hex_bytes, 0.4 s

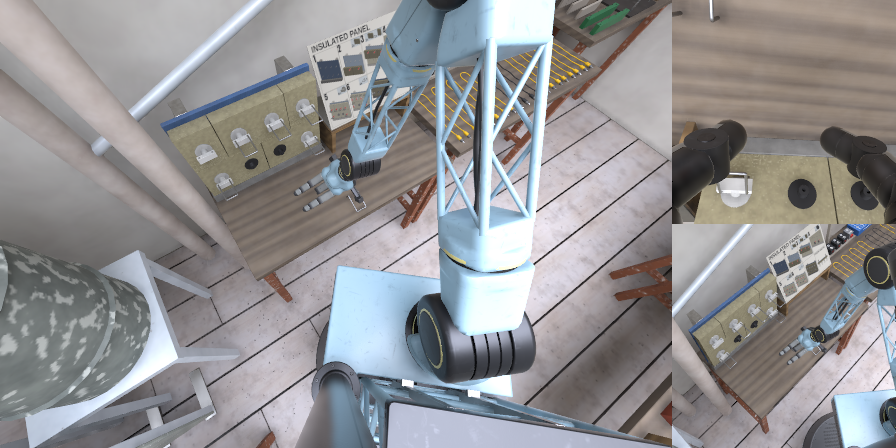R -19 834 541, -29 89 35, -80 -3 -60, 54, tips 0 -40 176, 30 125 156, 0 37 178, -30 122 160. Base. Camera 1015, 0 91 42, 100 0 0

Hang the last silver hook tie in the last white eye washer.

B865129758116C57FBA6B800800800800800800800800800800800800800800800
